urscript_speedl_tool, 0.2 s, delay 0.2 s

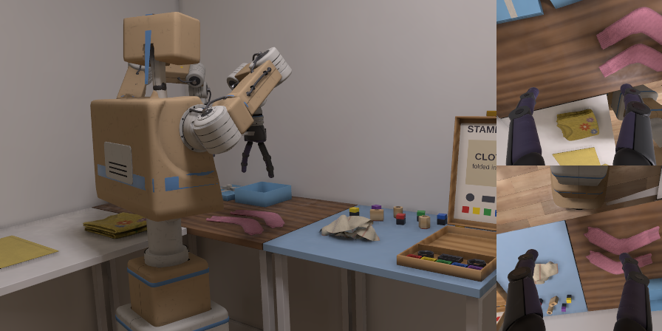R 12 300 1725, 0 100 0, -57 0 82, 126, tips 0 -74 146, 0 74 147. L -191 277 2086, 0 100 0, 57 0 -82, 126, tips 0 75 146, 0 -74 147. Base. Camera 521, -1 16 99, 100 5 0

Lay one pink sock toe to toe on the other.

speedl(in_tool([-0.001, 0.000, 0.000, 0.00, 0.00, 0.00]), a=5) # right
rq_move(0) # right
set_thumb([0.000, 0.000, 0.000]) # right
set_index([0.000, 0.000, 0.000]) # right
speedl(in_tool([0.001, 0.000, 0.000, 0.00, 0.00, 0.00]), a=5) # left
rq_move(0) # left
set_thumb([0.000, 0.000, 0.000]) # left
set_index([0.000, 0.000, 0.000]) # left
set_base([0.024, 0.031, -0.01])
